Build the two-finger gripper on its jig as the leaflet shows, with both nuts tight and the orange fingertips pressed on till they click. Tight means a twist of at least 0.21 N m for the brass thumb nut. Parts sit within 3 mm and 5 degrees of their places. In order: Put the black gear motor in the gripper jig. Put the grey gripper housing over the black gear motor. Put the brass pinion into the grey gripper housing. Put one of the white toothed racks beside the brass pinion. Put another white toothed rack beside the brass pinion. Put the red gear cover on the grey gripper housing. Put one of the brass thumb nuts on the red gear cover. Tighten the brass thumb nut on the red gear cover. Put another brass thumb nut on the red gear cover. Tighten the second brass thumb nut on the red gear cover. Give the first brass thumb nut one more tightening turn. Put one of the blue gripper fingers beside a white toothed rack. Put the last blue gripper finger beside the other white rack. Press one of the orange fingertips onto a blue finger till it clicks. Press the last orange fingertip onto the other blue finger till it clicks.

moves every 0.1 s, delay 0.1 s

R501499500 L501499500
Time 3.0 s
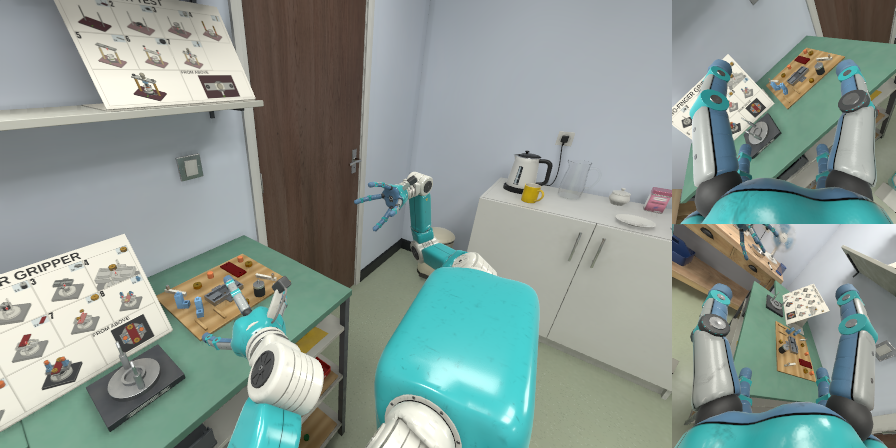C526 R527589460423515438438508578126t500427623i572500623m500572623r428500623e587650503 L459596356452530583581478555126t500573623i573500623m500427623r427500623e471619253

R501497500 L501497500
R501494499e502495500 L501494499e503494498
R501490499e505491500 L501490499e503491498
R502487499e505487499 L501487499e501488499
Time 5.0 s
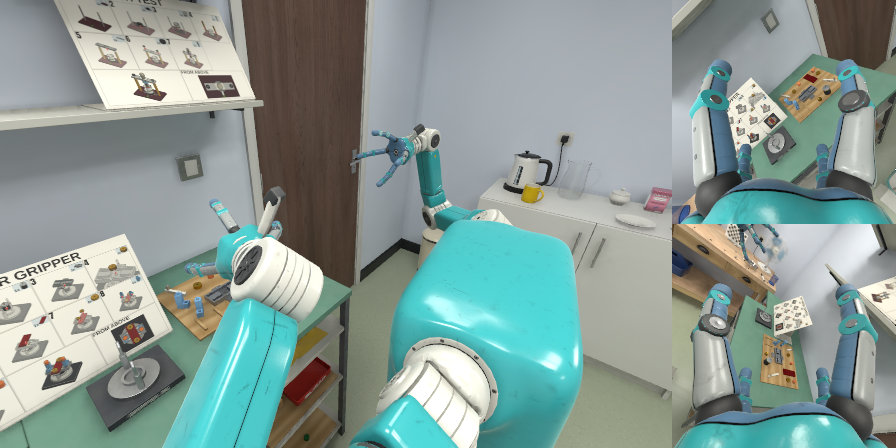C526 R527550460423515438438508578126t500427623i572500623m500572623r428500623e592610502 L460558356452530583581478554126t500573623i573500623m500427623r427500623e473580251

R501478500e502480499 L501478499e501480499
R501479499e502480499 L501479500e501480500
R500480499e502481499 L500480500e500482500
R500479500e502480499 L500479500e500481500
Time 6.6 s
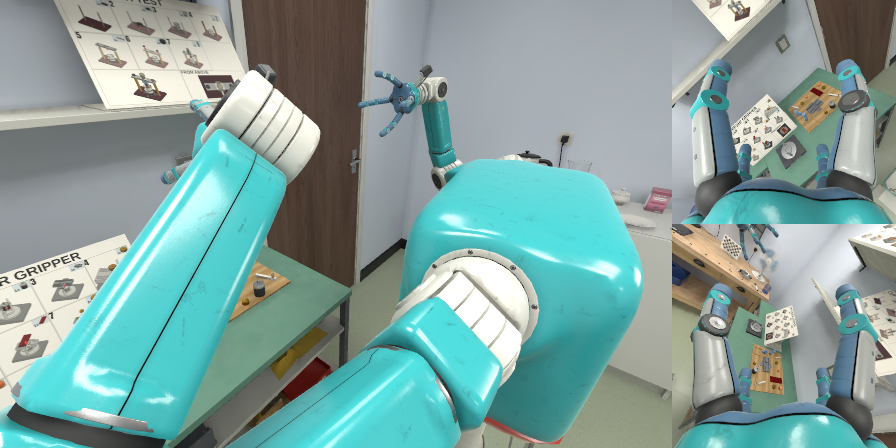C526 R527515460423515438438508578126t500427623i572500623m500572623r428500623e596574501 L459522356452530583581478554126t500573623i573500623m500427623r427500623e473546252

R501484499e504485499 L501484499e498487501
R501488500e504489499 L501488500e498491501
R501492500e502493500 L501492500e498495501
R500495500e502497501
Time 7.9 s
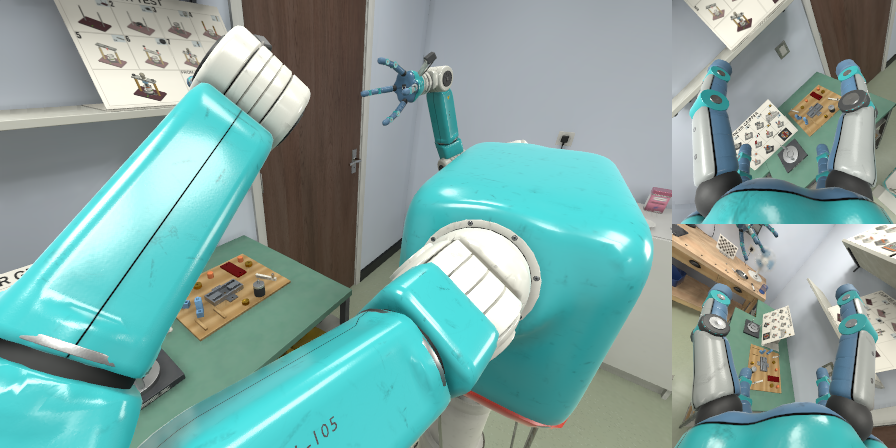C526 R531510462420515442442508581126t500427623i572500623m500572623r428500623e603568499 L459517361456530585583478551126t500573623i573500623m500427623r427500623e466541257

R502499500 B503498461
B504497454
L500499501 B504496447
B504495442
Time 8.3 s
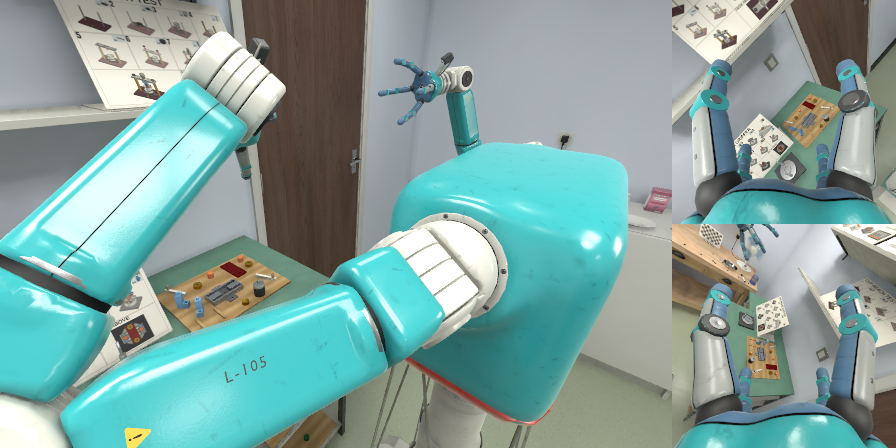C526 R543510467413515453454508588126t500427623i572500623m500572623r428500623e620568494 L457517377468530590589478539126t500573623i573500623m500427623r427500623e451541273

R501498499 B504493440
B505491436
L500499501 B505490433
B505488430
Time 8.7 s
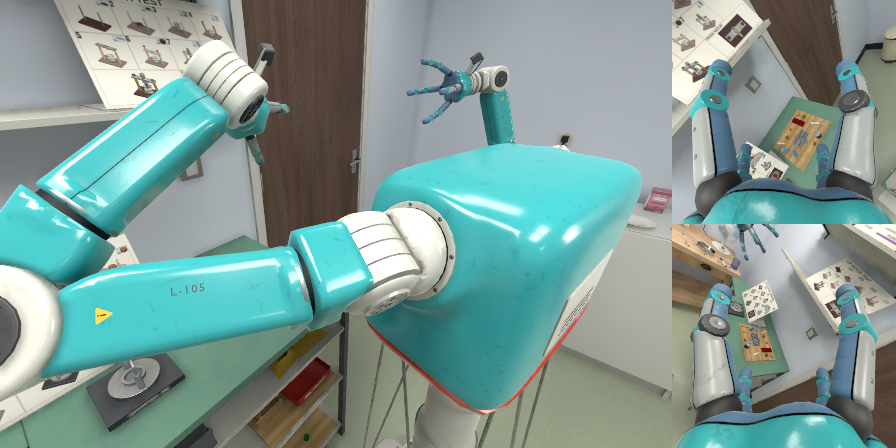C526 R563510471405515472473508596126t500427623i572500623m500572623r428500623e643568482 L460517401488530595595478520126t500573623i573500623m500427623r427500623e433541300

R501499499 B506486428
L501498499 B507483427
B508481428
L501499501 B508480426
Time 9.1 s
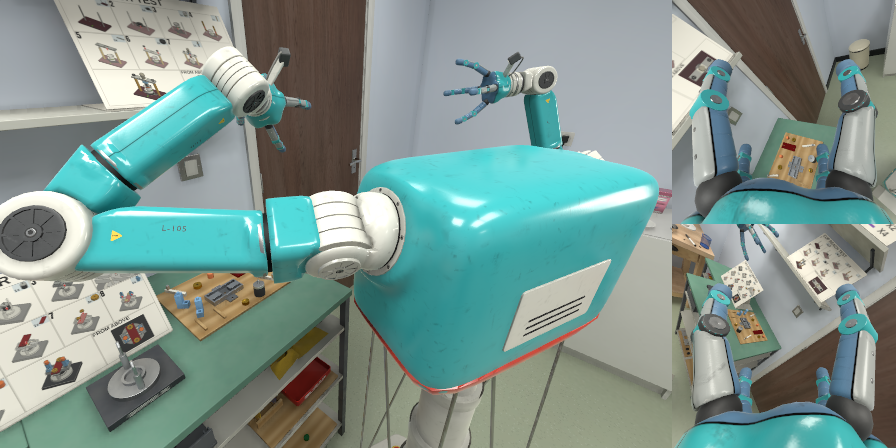C526 R586510471401515495497508600126t500427623i572500623m500572623r428500623e666568462 L469517426510530595597478496126t500573623i573500623m500427623r427500623e418541335

B509478424
B510475429
B510473436
B509472440
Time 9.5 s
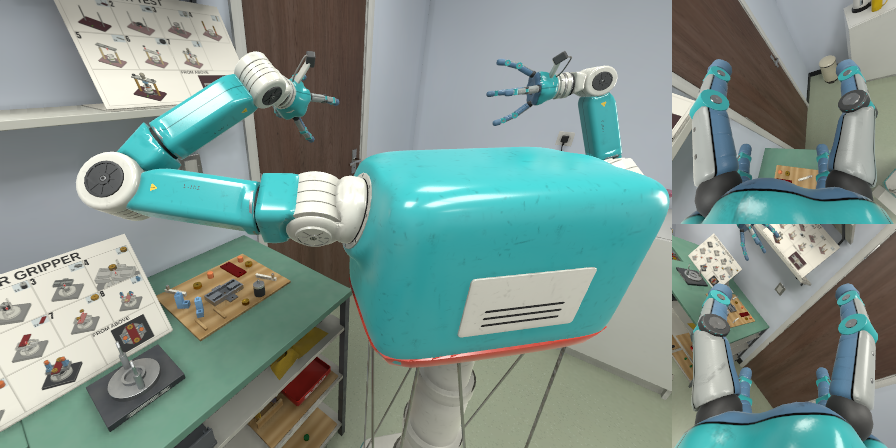C526 R610510465403515521523508597126t500427623i572500623m500572623r428500623e685568435 L486517453535530589593478471126t500573623i573500623m500427623r427500623e413540378

B509470443
B508468449
R501499501 B507466453
B506464458
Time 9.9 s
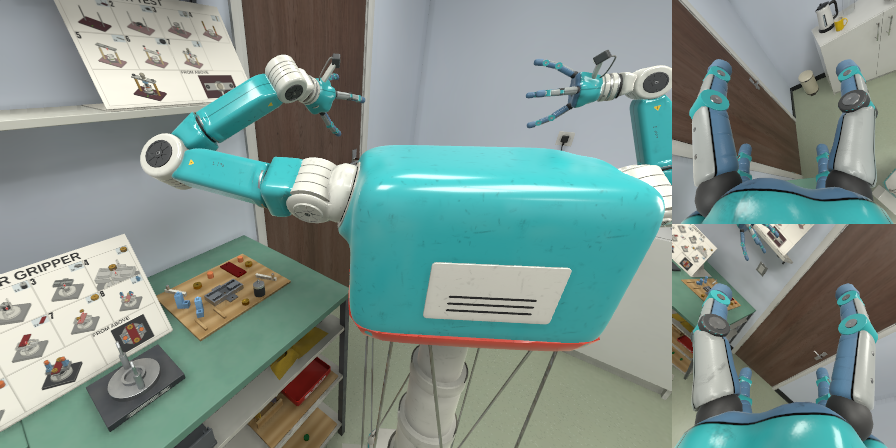C526 R628510456410515542543508590126t500427623i572500623m500572623r428500623e694568411 L504517472554530579584478451126t500573623i573500623m500427623r427500623e417540415

B505462463
L499499499 B504461469
B504459475
B503458481
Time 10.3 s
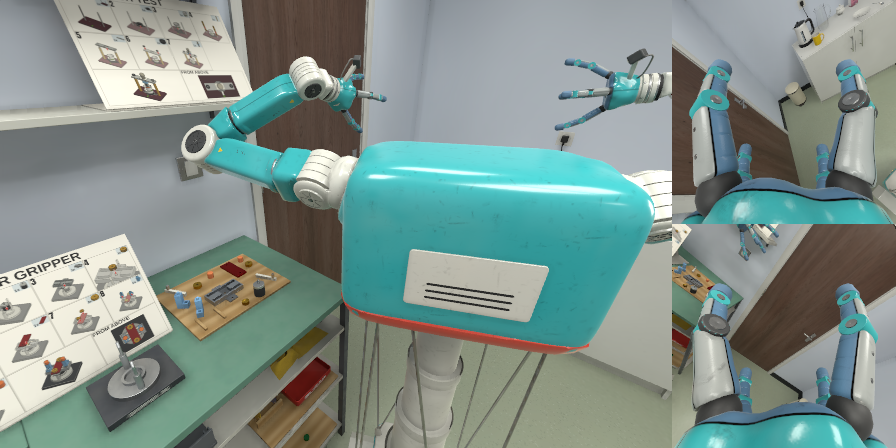C526 R639510448418515556557508582126t500427623i572500623m500572623r428500623e698568394 L520517483565530570576478439126t500573623i573500623m500427623r427500623e424541441

B501457488
B500456494
B499455494
L499498497 B498455499
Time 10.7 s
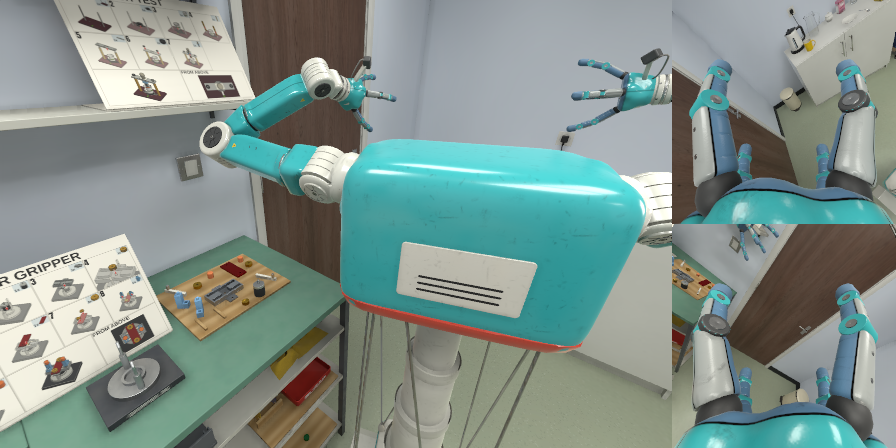C526 R643510447421515560561508579126t500427623i572500623m500572623r428500623e699568389 L525517487569530566573478435126t500573623i573500623m500427623r427500623e428541449

hold
R499499500
hold
hold
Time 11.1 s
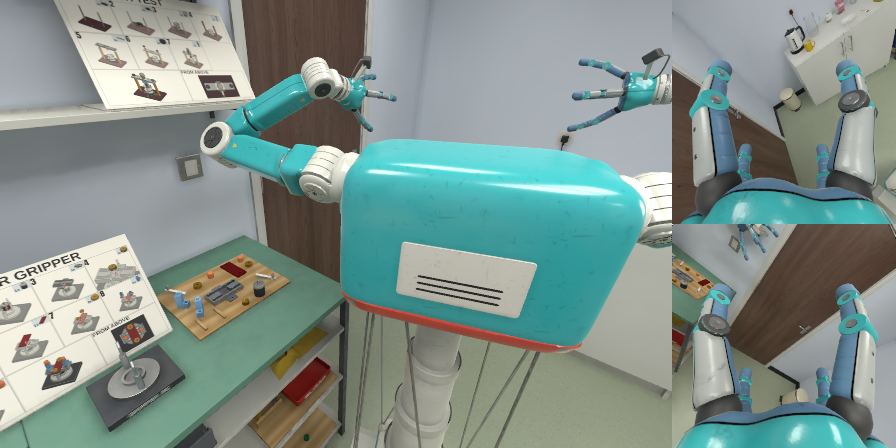C526 R643510447421515559561508579126t500427623i572500623m500572623r428500623e699568389 L525517487568530566573478435126t500573623i573500623m500427623r427500623e427541449

hold
hold
hold
hold
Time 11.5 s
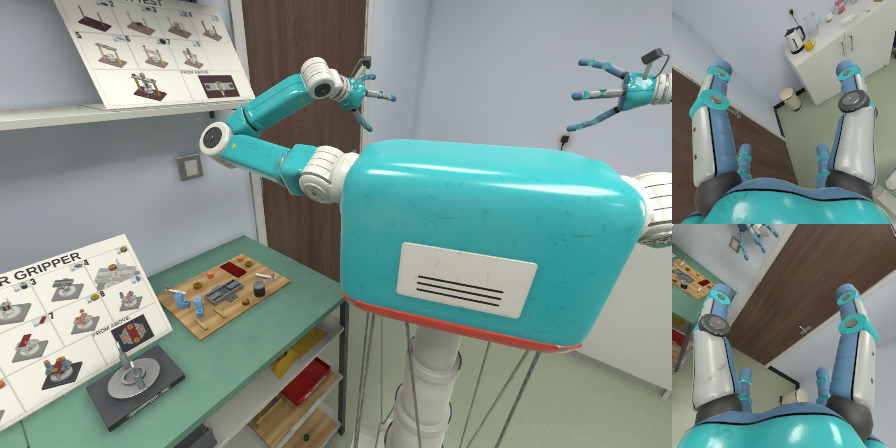C526 R642510447421515559561508579126t500427623i572500623m500572623r428500623e699568389 L524517487568530567573478435126t500573623i573500623m500427623r427500623e427541449

B500500500
L499500500
L498503503498499499500
R501499497500501500500 L498506505496498498500
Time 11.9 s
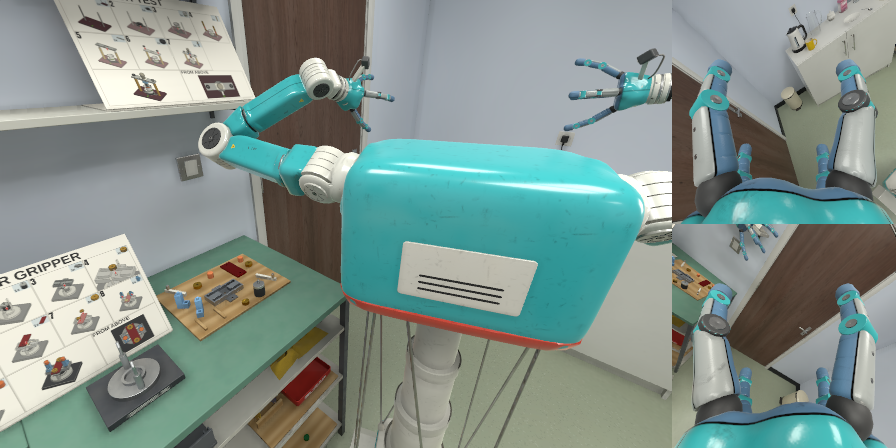C526 R642510449420515559560508579126t500427623i572500623m500572623r428500623e699568391 L524518489568530567574476436126t500573623i573500623m500427623r427500623e427542449

R502498493 L495509504494497497500
R500498496 L489514506491494496500
R498499501500499500500 L484520511489492495500
L482524513487490494500e496520493
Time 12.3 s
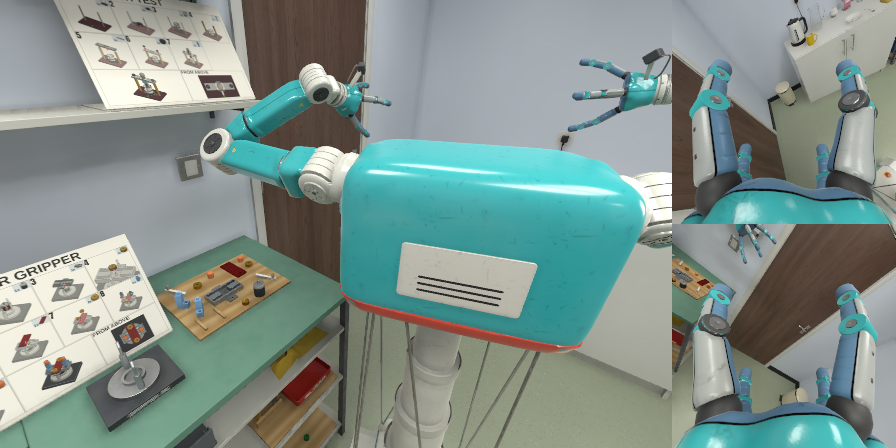C526 R642510447421515560561508579126t500427623i572500623m500572623r428500623e699568389 L520525492564536568576465446126t500573623i573500623m500427623r427500623e427548448

R500499501 L479528513485489493500e495522489
L475532511484487493500e495524487
L471537509482485492500e496525484
L467541508480482491500e495528480
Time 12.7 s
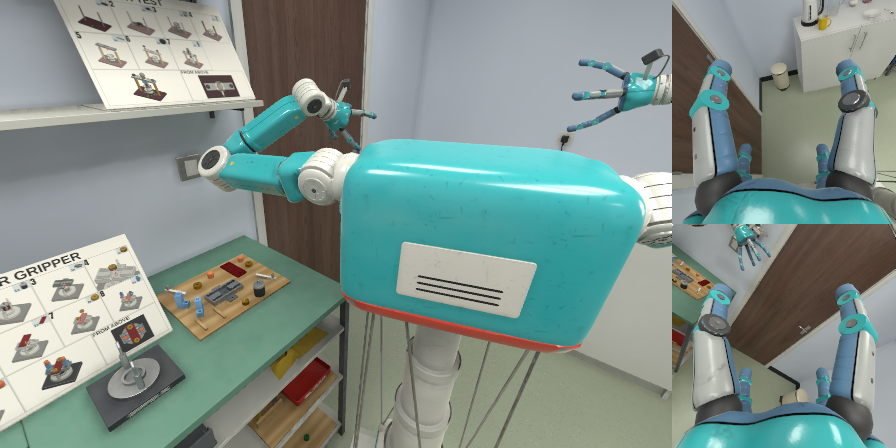C526 R643510447421514559561508579126t500427623i572500623m500572623r428500623e699568389 L509540498556547569579446473126t500573623i573500623m500427623r427500623e424558443

L463545506480480492500e495527475
L460548502479479492500e495527471
R499498499 L456550496479477492500e496525467
L453551490479476493500e496522462
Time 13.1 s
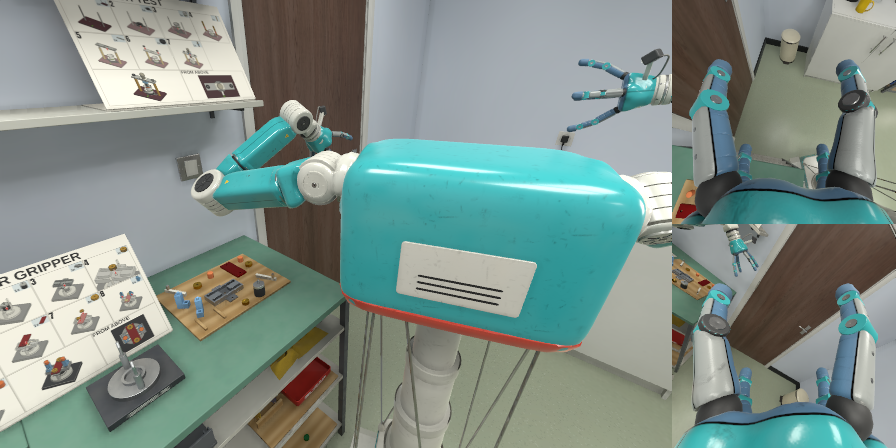C526 R642510447421514559561508579126t500427623i572500623m500572623r428500623e698568389 L491562500540563566573434518126t500573623i573500623m500427623r427500623e422571430

L450551484479474494500e497519458
L449550477479473495500e498515456
L449547471480472496500e499510454
R500499499 L449544465480472497500e501507454
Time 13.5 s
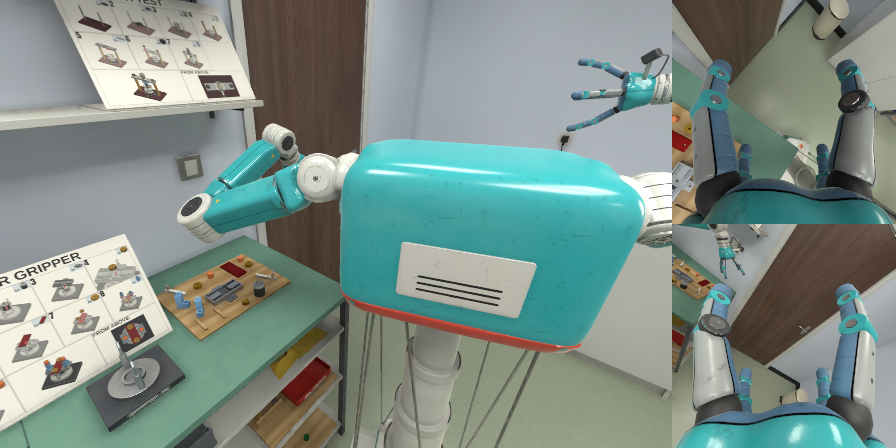C526 R642510447421514559561508579126t500427623i572500623m500572623r428500623e699568389 L468585491521581555551443564126t500573623i573500623m500427623r427500623e420578410

L451539460482472499500e502502454
L453534455483472500500e504499454
L456527453484474501500e505494457
L460522453485476502500e505491460
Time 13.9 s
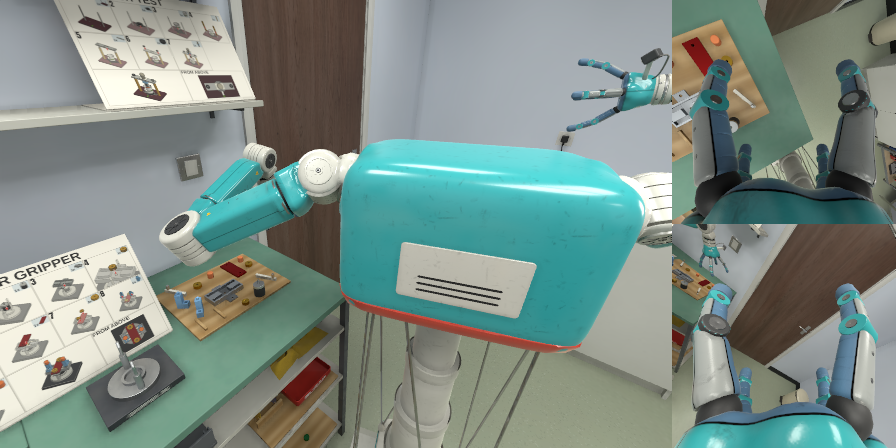C526 R642510447421514559561508579126t500427623i572500623m500572623r428500623e698568389 L446601473502593537517464592126t500573623i573500623m500427623r427500623e421578390

L464518455487478502500e506490464
L470513458489480503500e506490469
L475508461490482503500e506490474
L479505467492485503500e506491478
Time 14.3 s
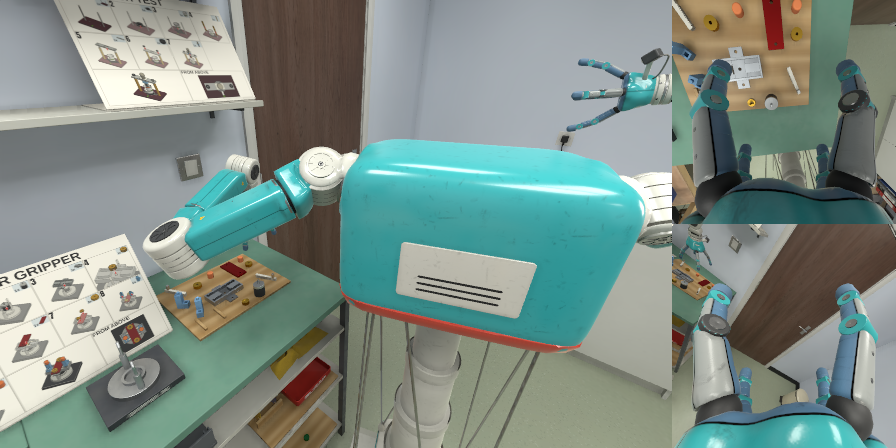C526 R642510447421514559561508579126t500427623i572500623m500572623r428500623e699568389 L431608454489598519488480597126t500573623i573500623m500427623r427500623e423574375

L484503473494489503500e505491483
L489501480495492502500
L494500488497495501500
hold
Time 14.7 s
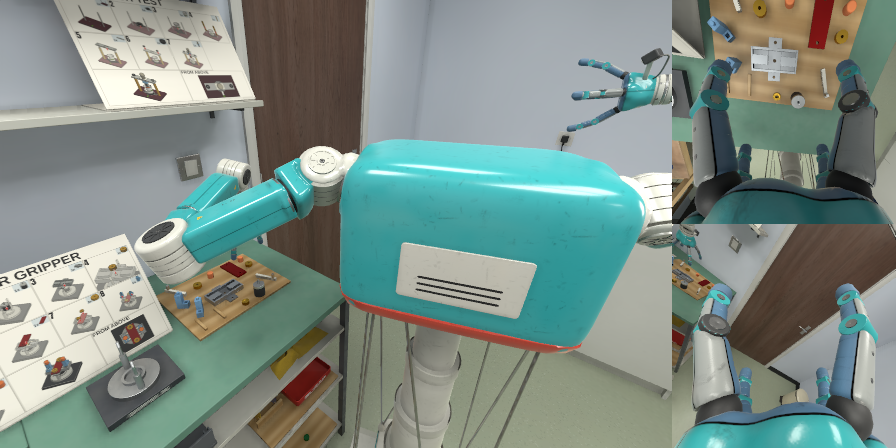C526 R642510447421514559561508579126t500427623i572500623m500572623r428500623e699568389 L425609445484598510476487596126t500573623i573500623m500427623r427500623e425571369

L499499499
hold
L500499500
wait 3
L500498500
hold
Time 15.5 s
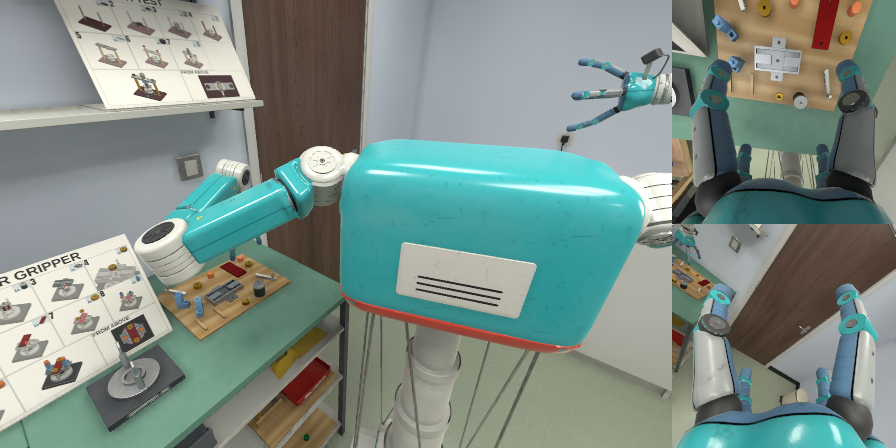C526 R642510447421514559561508579126t500427623i572500623m500572623r428500623e699568389 L425609445484598510476487596126t500573623i573500623m500427623r427500623e425571369

hold
hold
hold
hold
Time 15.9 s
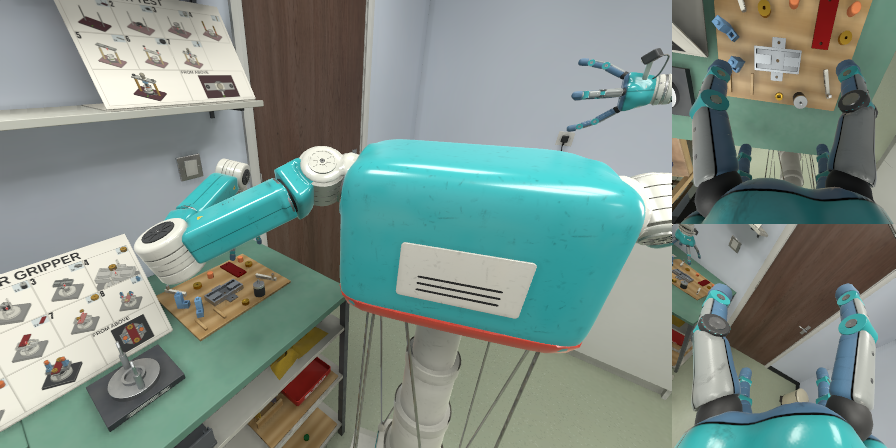C526 R642510447421514559561508579126t500427623i572500623m500572623r428500623e699568389 L425609445484598510476487596126t500573623i573500623m500427623r427500623e425571369

L506510502499501499500t500492500i491500500m500509500r509500500
L512522505498502497500t500488500i488500500m500512500r512500500
L515531507497504496500t500489500i489500500m500511500r511500500
L517537508496506494500t500491499i489500499m500510499r510500499
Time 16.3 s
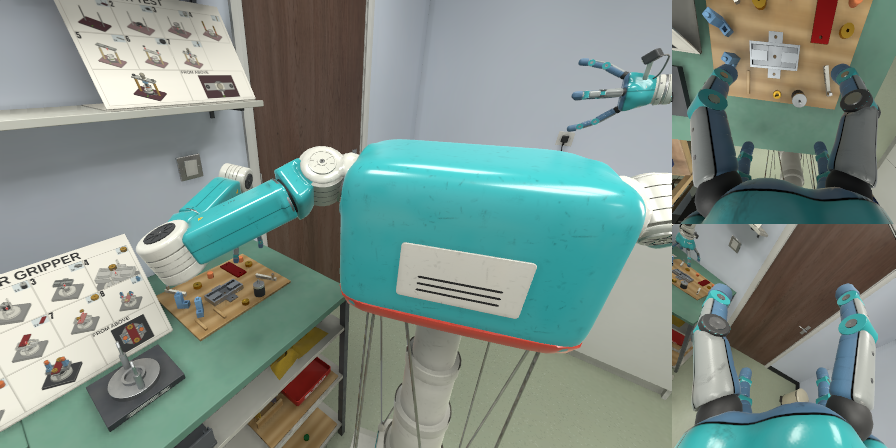C526 R642510447421514559561508579126t500427623i572500623m500572623r428500623e699568389 L428616446487599508478489597112t500563623i563500624m500437624r437500624e425574372

L518539508496506493500t500494500i489500500m500511500r511500500
L516537507496506494500t500495500i489500500m500511500r511500500
L512533505497505495500t500495500i488500500m500512500r512500500
L507528503498503496500t500493500i488500500m500512500r512500500
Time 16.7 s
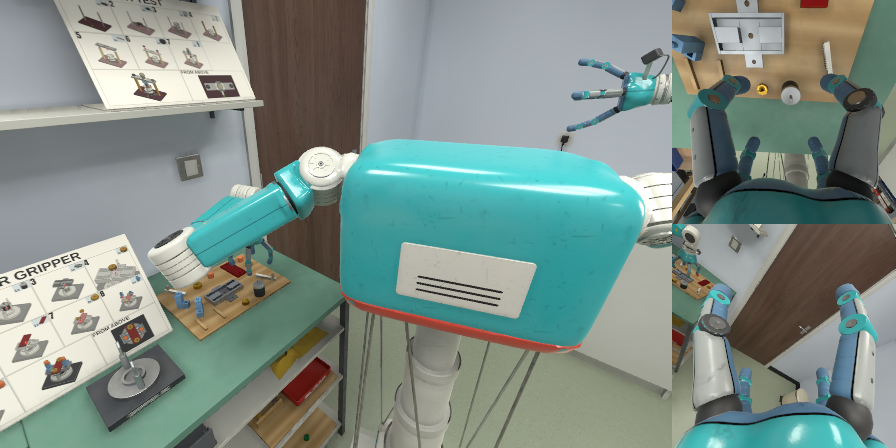C526 R642510447421515559561508579126t500427623i572500623m500572623r428500623e699568389 L436633449496600502487498599092t500555623i550500623m500450623r450500623e426581377

L504521501499502497500t500492500i489500500m500511500r511500500
L502514500t500491500i495500500m500505500r505500500
L501507500500501500500t500491500i496500500m500504500r504500500
Lt500491500i498500500
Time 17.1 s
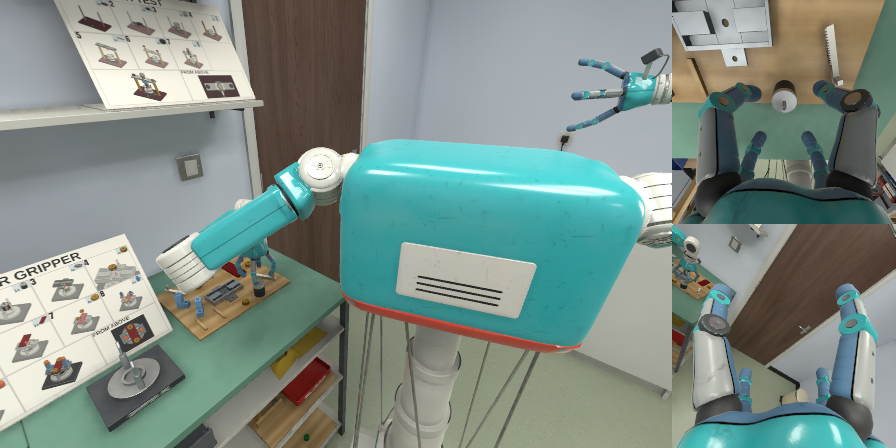C526 R642510447421514559561508579126t500427623i572500623m500572623r428500623e699568389 L438642450500600500489500599071t500545623i540500623m500460623r460500623e427583378

Lt500493499i485500497m500516497r516500497
Lt500497500i499500500m500501500r501500500
hold
hold
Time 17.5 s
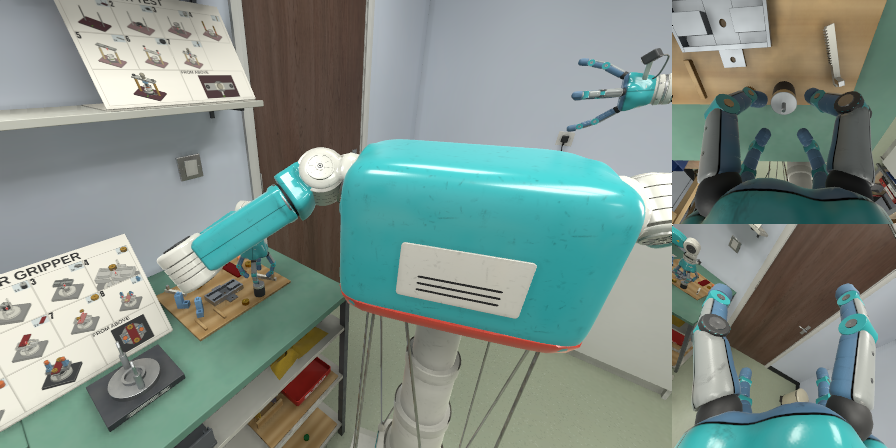C526 R642510447421514559561508579126t500427623i572500623m500572623r428500623e699568389 L438642450499600500490500599057t500538623i533500623m500467623r467500623e427583378

hold
hold
hold
hold
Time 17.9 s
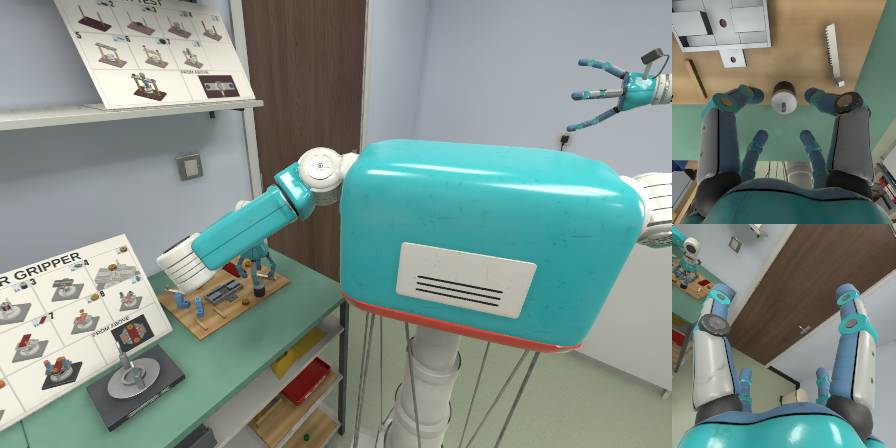C526 R642510447421514559561508579126t500427623i572500623m500572623r428500623e699568389 L438642450499600500489500599062t500538623i537500623m500463623r463500623e427583378

hold
hold
hold
L500510500t500495500i495500500m500505500r505500500
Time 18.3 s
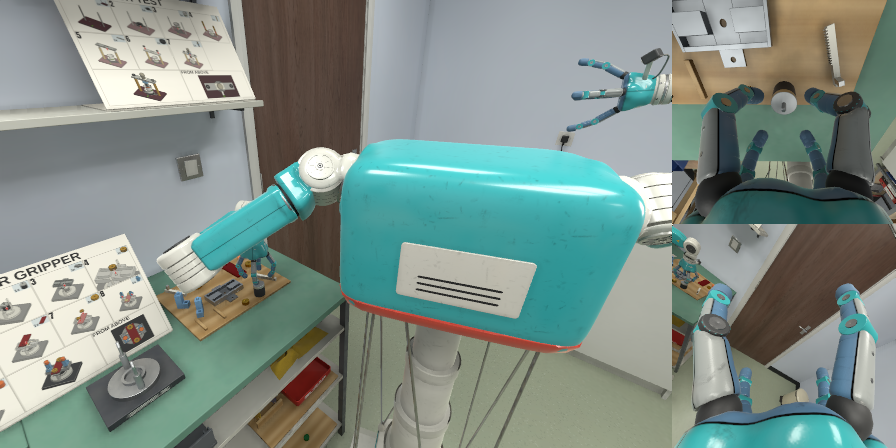C526 R642510447421514559561508579126t500427623i572500623m500572623r428500623e699568389 L438642450499600500489500599062t500538623i537500623m500463623r463500623e427583378

L500521500
L500525499t500495500i495500500m500505500r505500500
L500523499t500495500i495500500m500505500r505500500
L500513500t500495500i495500500m500505500r505500500
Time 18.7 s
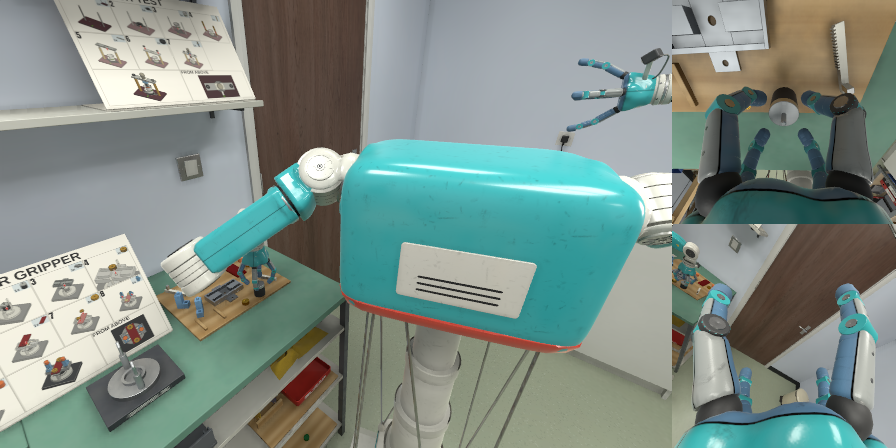C526 R642510447421515559561508579126t500427623i572500623m500572623r428500623e699568389 L438651450499600500489500599051t500532623i532500623m500467623r467500623e429587379

Lt500495500i495500500m500505500r505500500
Lt500495500i495500500m500505500r505500500
Lt500495500i495500500m500505500r505500500
Lt500495500i495500500m500505500r505500500
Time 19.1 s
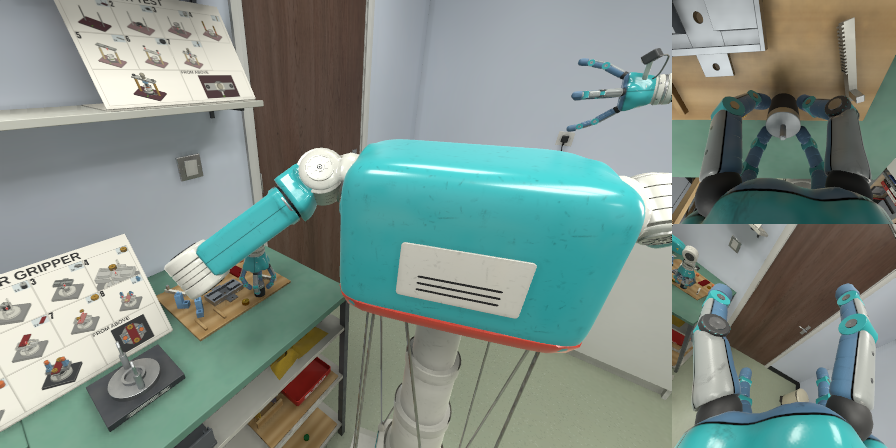C526 R642510447421514559561508579126t500427623i572500623m500572623r428500623e699568389 L438653450499600500489500599039t500526623i527500623m500473623r473500623e429588379

Lt500495500i495500500m500505500r505500500
Lt500497500i495500500m500506500r505500500
Lt500498499i498500499m500502499r502500499
Lt500493497i489500496m500511496r510500496
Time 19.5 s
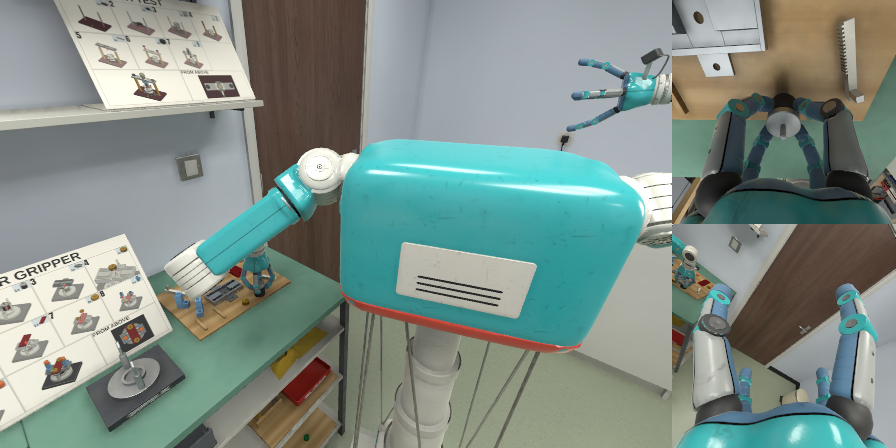C526 R642510447421514559561508579126t500427623i572500623m500572623r428500623e699568389 L438653450499600500489500599033t500523624i523500624m500476624r477500624e429588379

Lt500486494i481500491m500519491r518500491
Lt500483492i476500488m500524488r523500488
Lm500523488
L500496500
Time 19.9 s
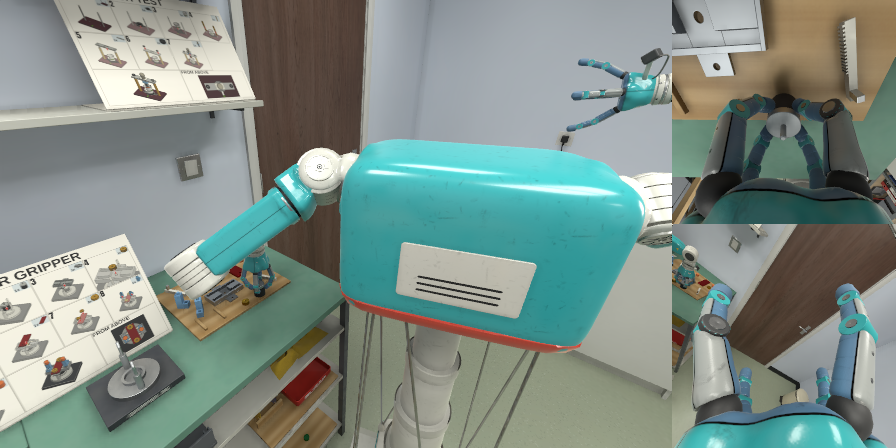C526 R642510447421514559561508579126t500427623i572500623m500572623r428500623e699568389 L438653450499600500489500599030t500521623i522500623m500478623r478500623e429588379

L500485499
L499470498
L496458495501500500500e494483491
L493451489e495479486
